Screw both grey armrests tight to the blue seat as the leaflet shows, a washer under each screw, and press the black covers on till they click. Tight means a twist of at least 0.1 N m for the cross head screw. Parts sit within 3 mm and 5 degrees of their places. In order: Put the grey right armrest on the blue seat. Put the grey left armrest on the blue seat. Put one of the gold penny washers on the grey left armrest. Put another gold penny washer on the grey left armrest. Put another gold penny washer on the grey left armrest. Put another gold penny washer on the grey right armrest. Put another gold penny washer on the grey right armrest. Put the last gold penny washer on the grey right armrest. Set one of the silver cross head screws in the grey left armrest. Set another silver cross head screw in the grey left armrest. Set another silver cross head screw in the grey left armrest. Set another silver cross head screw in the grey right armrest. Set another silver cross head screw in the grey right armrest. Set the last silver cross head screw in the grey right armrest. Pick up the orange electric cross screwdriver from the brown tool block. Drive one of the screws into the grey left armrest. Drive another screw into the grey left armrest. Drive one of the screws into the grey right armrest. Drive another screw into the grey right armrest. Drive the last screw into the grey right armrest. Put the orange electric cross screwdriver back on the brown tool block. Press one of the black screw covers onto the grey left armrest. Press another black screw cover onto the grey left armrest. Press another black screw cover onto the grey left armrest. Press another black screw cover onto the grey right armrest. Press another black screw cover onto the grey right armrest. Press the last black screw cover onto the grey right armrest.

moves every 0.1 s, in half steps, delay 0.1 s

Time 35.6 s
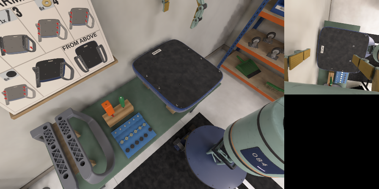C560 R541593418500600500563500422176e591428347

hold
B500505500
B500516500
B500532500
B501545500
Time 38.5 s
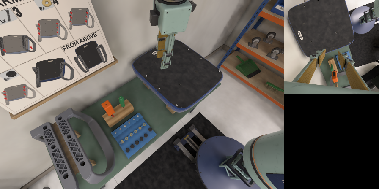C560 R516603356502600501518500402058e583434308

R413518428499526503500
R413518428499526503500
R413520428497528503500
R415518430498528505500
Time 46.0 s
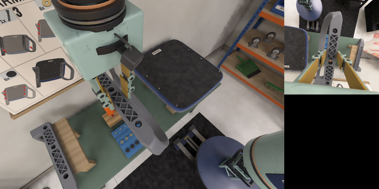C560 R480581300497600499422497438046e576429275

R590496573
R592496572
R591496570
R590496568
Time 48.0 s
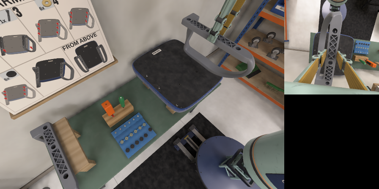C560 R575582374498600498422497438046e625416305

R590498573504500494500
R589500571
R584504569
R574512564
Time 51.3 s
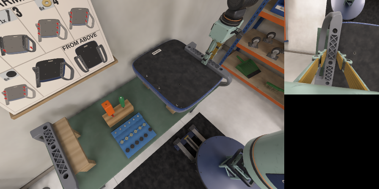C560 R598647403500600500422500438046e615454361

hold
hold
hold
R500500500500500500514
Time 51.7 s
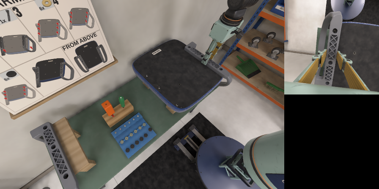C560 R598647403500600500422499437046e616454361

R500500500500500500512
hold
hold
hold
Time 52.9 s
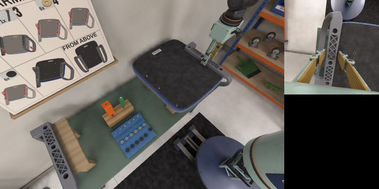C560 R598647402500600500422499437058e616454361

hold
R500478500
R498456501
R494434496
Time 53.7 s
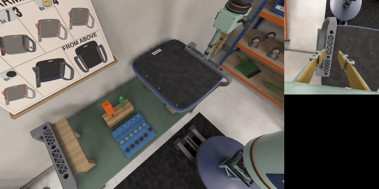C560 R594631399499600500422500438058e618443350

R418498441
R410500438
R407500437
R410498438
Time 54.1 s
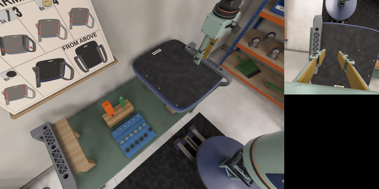C560 R576630387501600501422501438058e606441341

R410500438
R410500438
R408500439
R409498436
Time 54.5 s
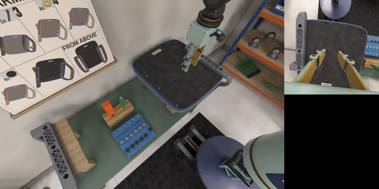C560 R557630374501600501422501438058e594441332

R409500436
R409500436
R410500438
R410500438
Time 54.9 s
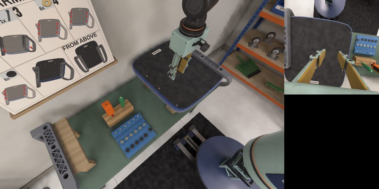C560 R538630360501600501422502438058e582442323

R410502438
R410502438
R410500438
R408498439
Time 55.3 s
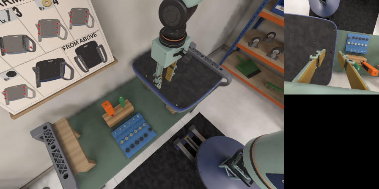C560 R519630347501600501422501438058e571445313

R408500439
R407500437
R409502434
R409500434
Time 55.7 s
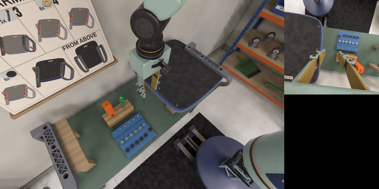C560 R500630334501600501422501438058e561448304

R409500436
R408500439
R407500437
R409500436
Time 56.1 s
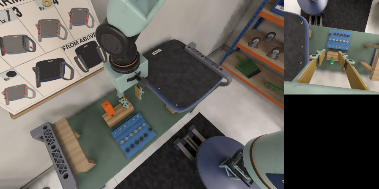C560 R481629320501600501422501438058e551453294

R409500436499500503500
R410500438
R410500438
R408500439
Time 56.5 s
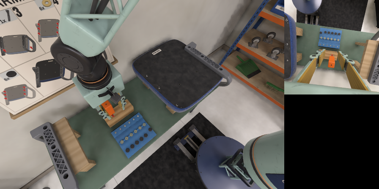C560 R462629307502600501422502438058e542460285

R407500437
R407504437
R410502438
R408502439
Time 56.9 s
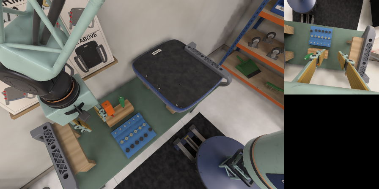C560 R443629293502600501422502438058e532469277

R409502441
R411502440
R412502437
R410502438
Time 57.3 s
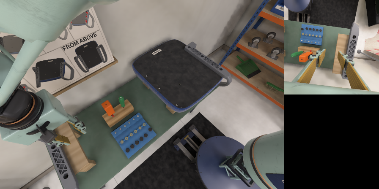C560 R424629280502600500422502438058e523480269

R411504440
R423512450
R440526461
R462540478
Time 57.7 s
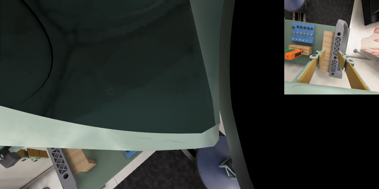C560 R407630268502600501422502438058e514496261

R479544491
R493530498
hold
hold
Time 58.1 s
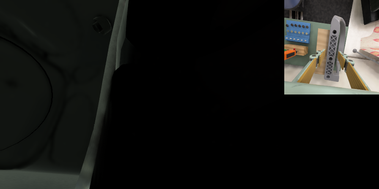C560 R403637265501600500422501438058e510505259

hold
hold
R500520500
R500542500
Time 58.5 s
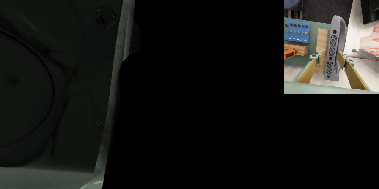C560 R403637266500600500422500438058e510503260

R500554500
R500544500
R500522500
hold
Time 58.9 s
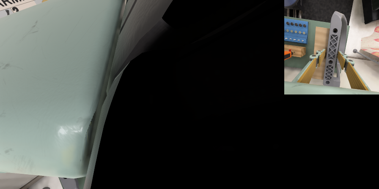C560 R403647266501600500422500438058e508509260

hold
R500500500500500500467
hold
R500500500
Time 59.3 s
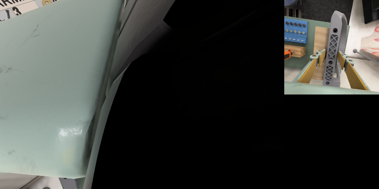C560 R403647266500600500422500438052e508509260

hold
hold
hold
R501476497
R504452494
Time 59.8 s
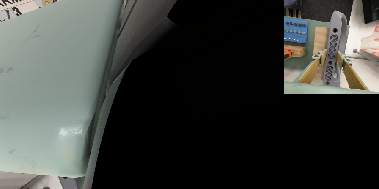C560 R403648266500600500422500438046e508509260

R509432479499500503500
R518424463
R529416448
R533410440
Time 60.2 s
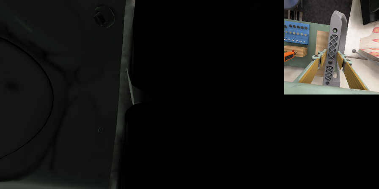C560 R406637262500600500422500438046e512499257

R534406444499500498500
R529398453
R521390471
R513386484
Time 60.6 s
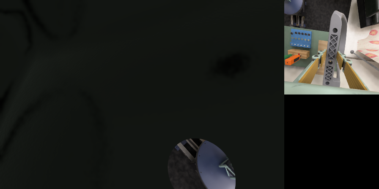C560 R413617250500600501422500438046e520483250

R507384495
R505384502
R516394513
R529412525
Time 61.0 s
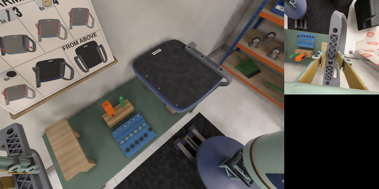C560 R415594248501600500422501438046e527473250

R553442544
R572470560
R584488569
R588492569
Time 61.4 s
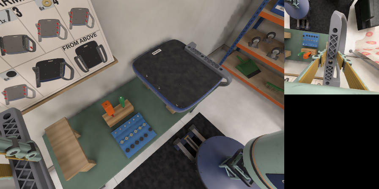C560 R425582257498600500422499438046e538458254

R589496571
R589498571
R589496571
R588494569
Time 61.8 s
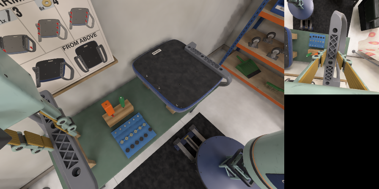C560 R444582272498600500422499438046e551446262

R588494569
R589496571
R588496569
R586496568
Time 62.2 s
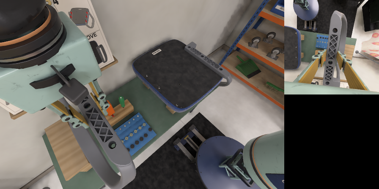C560 R463582286499600500422499438046e564436269

R587496570
R589496571
R587496570
R587496570
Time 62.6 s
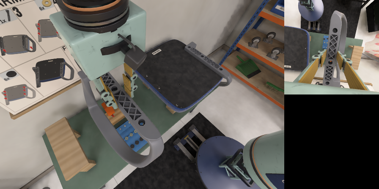C560 R482582301499600499422499438046e576429275

R587496572
R587498572
R589498571
R589500571
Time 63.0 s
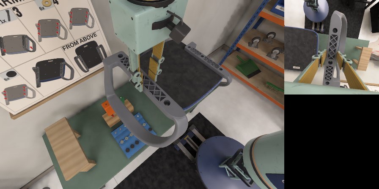C560 R501582316499600499422499438046e587424282

R588504569
R580516570
R567540562
R547566555
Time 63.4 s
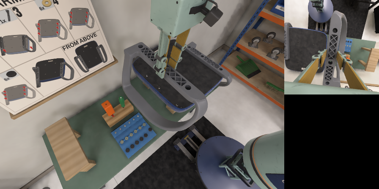C560 R519585331499600499422499438046e596421288

R523590538
R503600525
R489608515
R487608511
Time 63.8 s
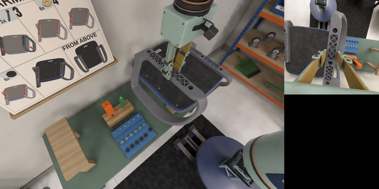C560 R526602339500600500422500438046e589427298

R489602511
R494596511
R499588513
R501580515
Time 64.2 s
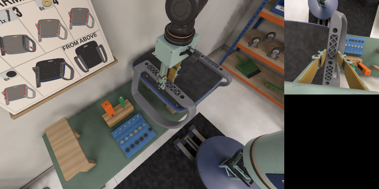C560 R524625342500600500422501438046e575439308

R505568513
R506558510
R505544507
R502530506
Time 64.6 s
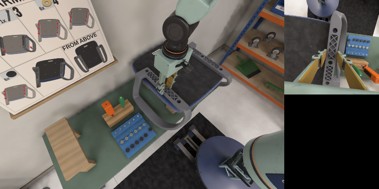C560 R525641345501600500422500438046e566450316

R501514502
hold
hold
R500496500
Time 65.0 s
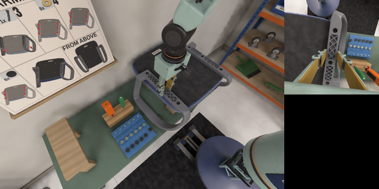C560 R525645345501600500422501438046e564453318

hold
R500498500497500503500
R500502500498500505500
R501502502
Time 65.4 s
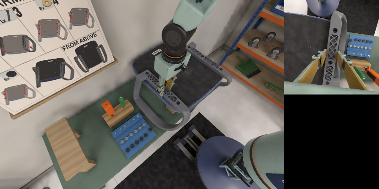C560 R525645345500600500422500438046e564453318

R502502499
R500502500
R497504499
R499502498
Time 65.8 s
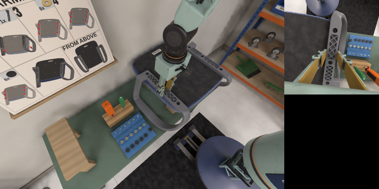C560 R525647346500600499422499438046e564454319

R500502500
hold
hold
R500504500499498503515
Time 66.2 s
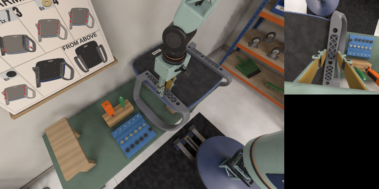C560 R525647345500600500422500438046e563454319

R500504500499498503512
hold
hold
R499500498500500500500
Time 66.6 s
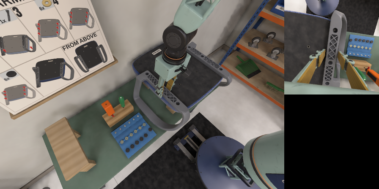C560 R525648346499600499422499437059e563455320

hold
hold
hold
R499478498
